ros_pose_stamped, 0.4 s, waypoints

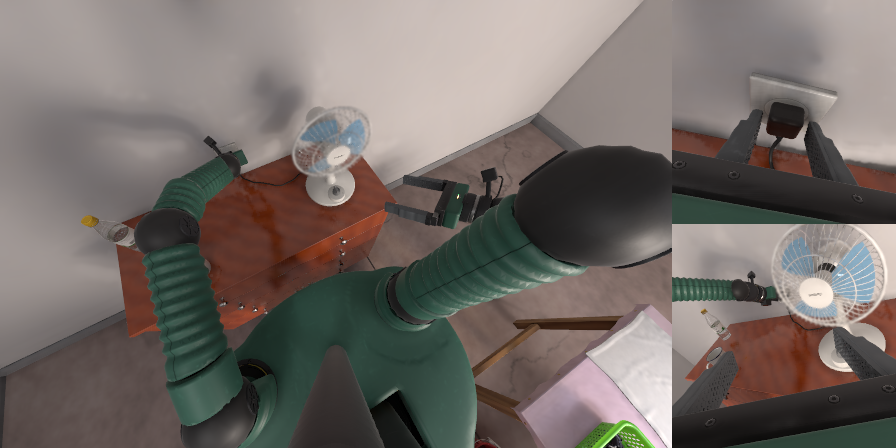R 278 -316 330, 79 52 -32, 46 -85 -24, 110. L 804 44 121, 76 0 -64, 0 -100 0, 50. Base. Camera 87 -31 808, 37 -20 -91, -48 -88 0
right_pose: {position: {x: 0.2784, y: -0.3159, z: 0.3301}, orientation: {x: -0.801, y: -0.133, z: -0.534, w: 0.236}}
right_gripper: {position: 0.1100}
left_pose: {position: {x: 0.8042, y: 0.0445, z: 0.1206}, orientation: {x: -0.907, y: 0.002, z: -0.422, w: 0.001}}
left_gripper: {position: 0.0500}
base: {forward: 0.0000, left: 0.0000, turn_left: 0.000}

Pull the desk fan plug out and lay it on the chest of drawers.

right_pose: {position: {x: 0.2778, y: -0.3160, z: 0.3301}, orientation: {x: -0.800, y: -0.133, z: -0.535, w: 0.236}}
left_pose: {position: {x: 0.8068, y: 0.0450, z: 0.1191}, orientation: {x: -0.907, y: 0.000, z: -0.422, w: 0.000}}
left_gripper: {position: 0.0100}
base: {forward: 0.0001, left: -0.0001, turn_left: 0.000}
